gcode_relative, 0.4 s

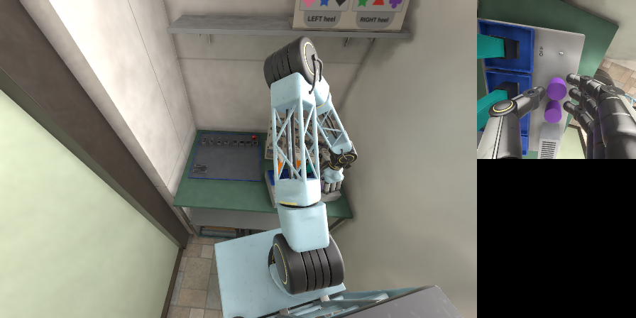R 394 -376 130, 0 -5 -100, -100 1 0, 43, tips 0 -32 176, 30 26 177, 0 34 179, -30 25 177. Base. Camera 14 186 951, 62 -14 -77, -22 -98 0

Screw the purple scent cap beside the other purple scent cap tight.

G91 G1 X-0.5 Y0.3 Z4.0 A-0.1 B0.1 C35.4 S50.6
M100 (thumb) 0.0 -1.9 0.0
M100 (index) 0.0 3.7 0.5
M100 (middle) 0.0 -0.4 -0.6
M100 (ring) 0.0 5.0 0.6
